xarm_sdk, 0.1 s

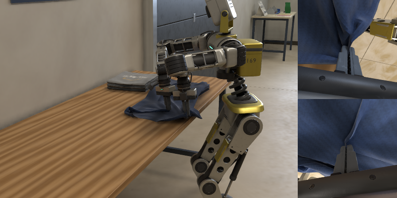R 321 -49 827, -15 8 -99, 58 -80 -15, 1. L 239 80 840, -12 7 -99, -93 35 14, 3. Base. Camera 499 1877 1457, -4 -96 -29, -100 4 -1
right.set_servo_cartesian([320.8, -49.3, 827.2, -171.1, 4.1, 36.7])
right.set_gripper_position(9)
left.set_servo_cartesian([238.8, 80.0, 839.7, 172.0, 1.0, -110.8])
left.set_gripper_position(21)
base.move(0.0, 0.0, 0.0)

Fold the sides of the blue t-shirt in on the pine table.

right.set_servo_cartesian([319.9, -48.8, 827.2, -171.1, 4.1, 36.7])
right.set_gripper_position(117)
left.set_servo_cartesian([238.7, 80.0, 839.7, 172.0, 1.0, -110.7])
left.set_gripper_position(41)
